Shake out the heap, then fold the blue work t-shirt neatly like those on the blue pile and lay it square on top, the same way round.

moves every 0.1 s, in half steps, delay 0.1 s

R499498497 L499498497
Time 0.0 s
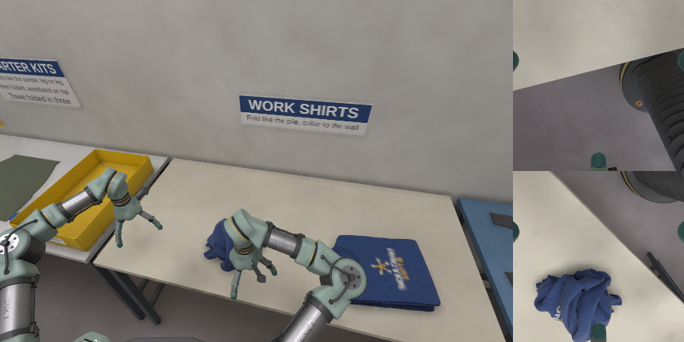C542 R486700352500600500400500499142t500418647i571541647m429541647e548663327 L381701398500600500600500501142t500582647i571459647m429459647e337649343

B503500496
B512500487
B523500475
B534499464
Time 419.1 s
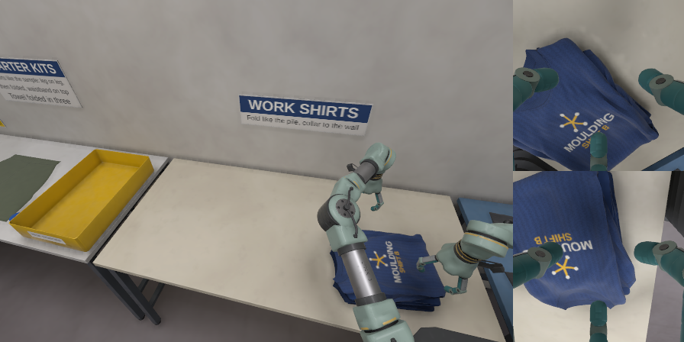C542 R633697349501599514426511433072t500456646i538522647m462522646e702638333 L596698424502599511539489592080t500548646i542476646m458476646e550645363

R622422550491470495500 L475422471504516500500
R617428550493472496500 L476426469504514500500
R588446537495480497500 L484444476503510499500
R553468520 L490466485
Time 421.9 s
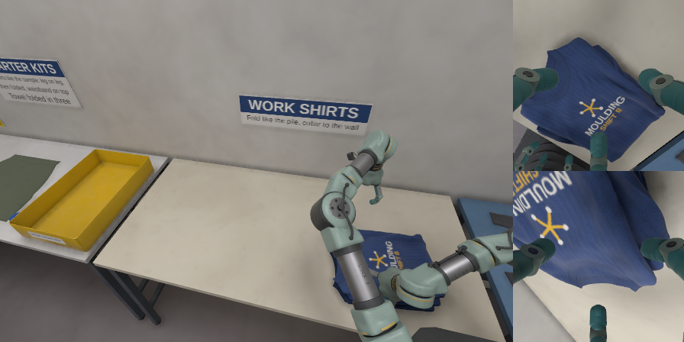C542 R596724355505586550412527462085t500449646i544525647m456525646e660651340 L590682419504599514548486587080t500548646i542476646m458476646e545636357

R487548513
R496542519503502502500
R498538522
R501532522
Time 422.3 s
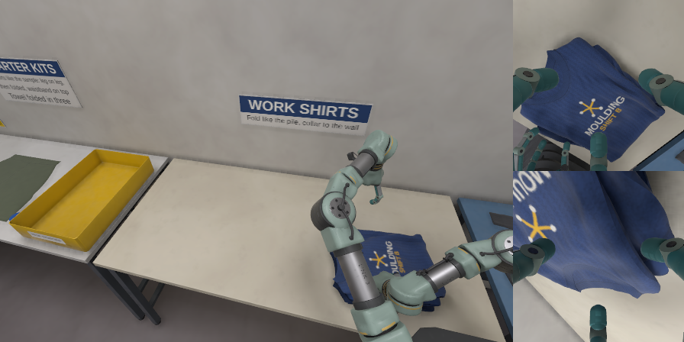C542 R594732357505584554410527466085t500449646i544525647m456525646e655657340 L591682419504599514548486587080t500548646i542476646m458476646e545636357

R502526520
R503520518
R502516515
R502512515
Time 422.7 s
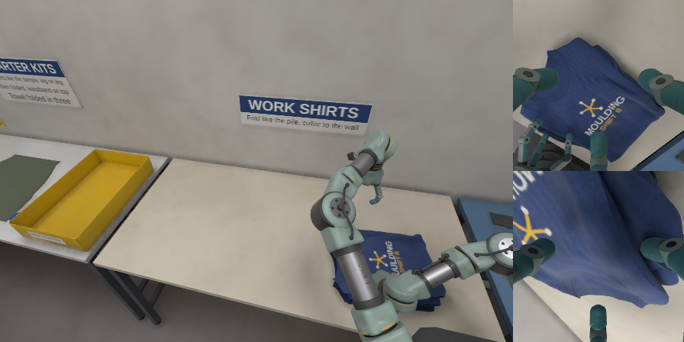C542 R594736361505584554410527466085t500449646i544525647m456525646e655661341 L591682419504599514548486587080t500548646i542476646m458476646e545636357

R503508514
hold
hold
hold
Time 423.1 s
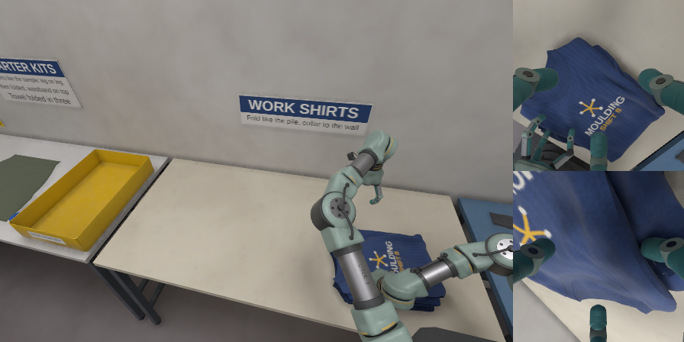C542 R594738363505584554410527466085t500449646i544525647m456525646e656663341 L591682419504599514548486587080t500548646i542476646m458476646e545636357

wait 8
R502500501
R501504503
R501504505
R502502508
R503500511
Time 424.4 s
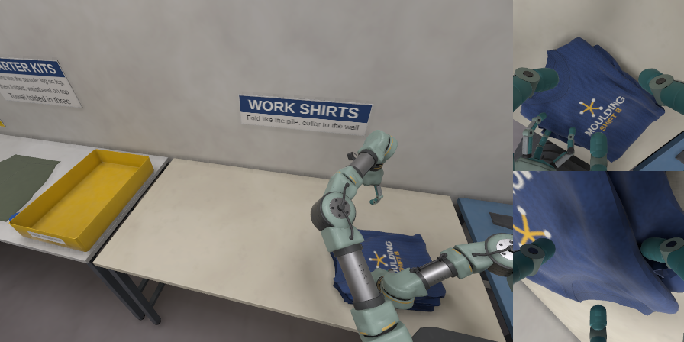C542 R594739364505584554410527466085t500449646i544525647m456525646e656664341 L591682419504599514548486587080t500548646i542476646m458476646e545636357

R503500514i500501500
R505498515
R504498516
R505498519
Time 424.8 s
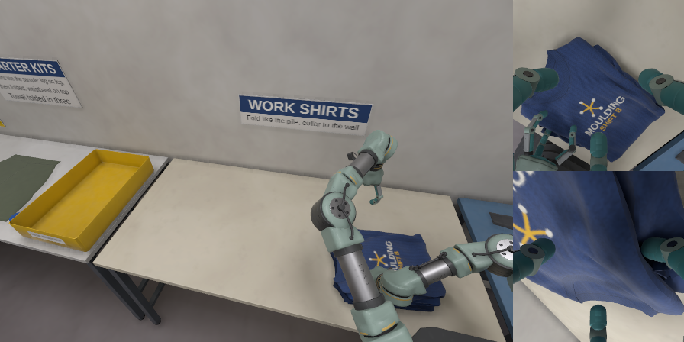C542 R594739365505584554410527466085t500449646i544525646m456525646e656664342 L591682419504599514548486587080t500548646i542476646m458476646e545636357

R504498521
R504498516
hold
hold
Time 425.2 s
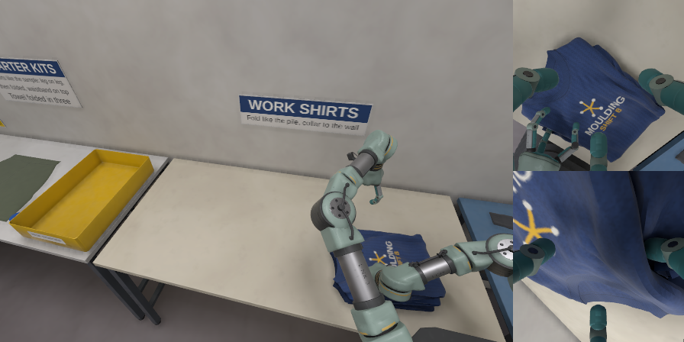C542 R595739369505584554410527466085t500449646i544526646m456525646e657665342 L591682419504599514548486587080t500548646i542476646m458476646e545636357

Ri499500500
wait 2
R501498503i499499501
R501498505
R501498510
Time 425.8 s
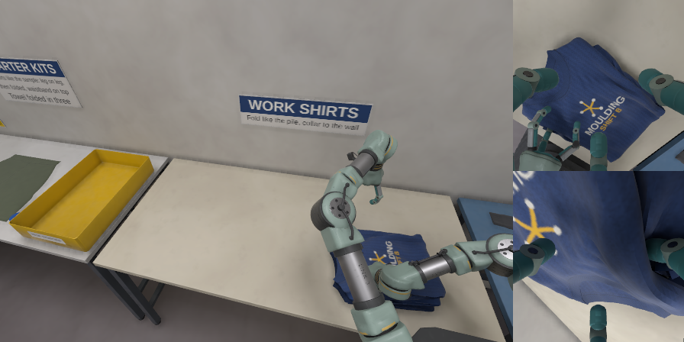C542 R595739370505584554410527466085t500449646i544526647m456525646e658665342 L591682419504599514548486587080t500548646i542476646m458476646e545636357

R503500511
R503500514
R503498514
R503498514
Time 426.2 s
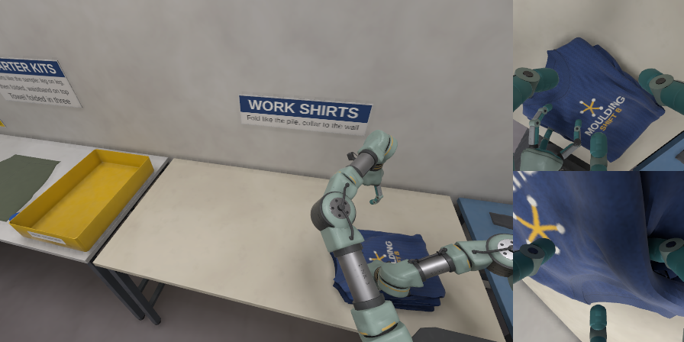C542 R595739371505584554410527466085t500449646i544525647m456525646e658665342 L591682419504599514548486587080t500548646i542476646m458476646e545636357

R503498514
hold
hold
hold
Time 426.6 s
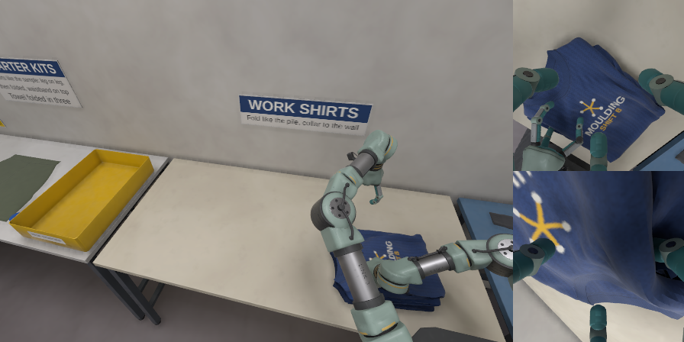C542 R595739373505584554410527466085t500449646i544525647m456525646e658665342 L591682419504599514548486587080t500548646i542476646m458476646e545636357

hold
R502490501
R502482501i500500499
R502476501
R501476498
R500478493
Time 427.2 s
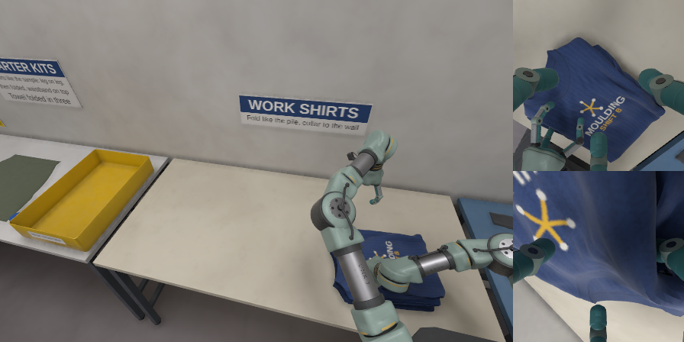C542 R595737374505584554410527466085t500449646i543525646m456525646e659664342 L591682419504599514548486587080t500548646i542476646m458476646e545636357

R500480488
R499482478
R499484471
R500486465
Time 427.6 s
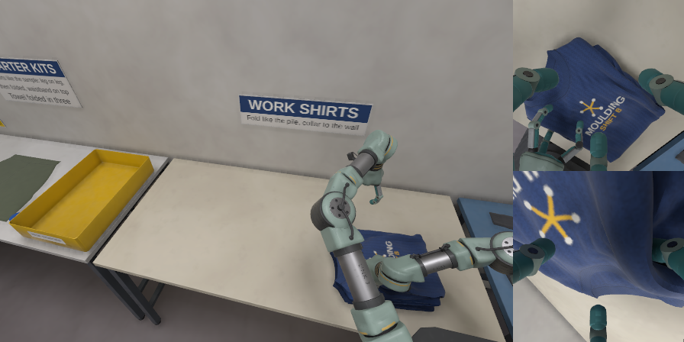C542 R595734373505584554410527466085t500449646i544525646m456525646e659662342 L591682419504599514548486587080t500548646i542476646m458476646e545636357

R499486462
R499488460
R499488460
R499486460
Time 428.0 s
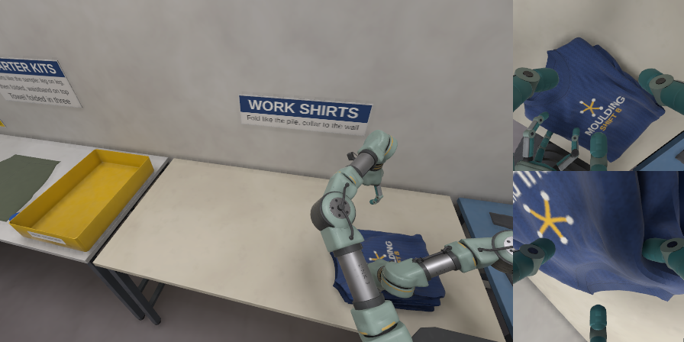C542 R595733368505584554410527466085t500449646i544525646m456525646e658660341 L591682419504599514548486587080t500548646i542476646m458476646e545636357

R500484458
R501478456
R503472453
R506460452
